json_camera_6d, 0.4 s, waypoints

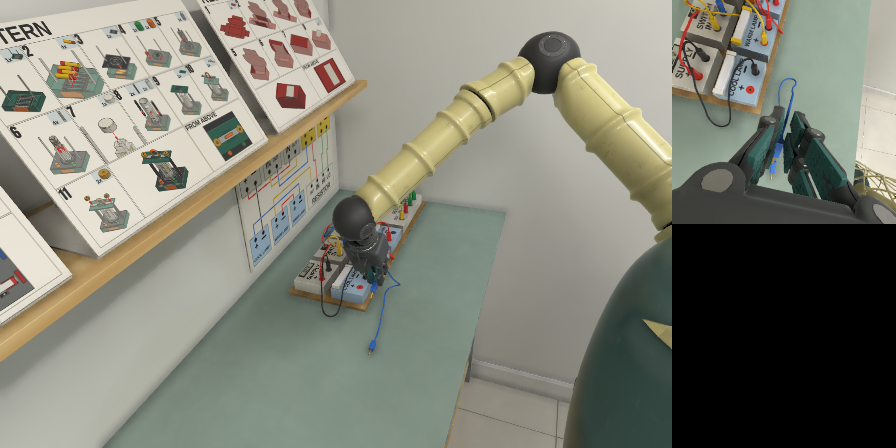R 96 113 1113, 26 53 81, 90 17 -40, 11. Base. Camera 1647, -6 -86 -51
{"arm": {"position": [0.096, 0.113, 1.113], "rotation": [0.354, -0.828, 0.434, 0.899, 0.173, -0.402], "gripper": 0.011}, "base": [0.000, 0.000, 0.000]}

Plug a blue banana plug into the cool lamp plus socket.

{"arm": {"position": [0.072, 0.077, 1.140], "rotation": [0.071, -0.989, 0.127, 0.980, 0.046, -0.191], "gripper": 0.000}, "base": [0.000, 0.000, 0.000]}
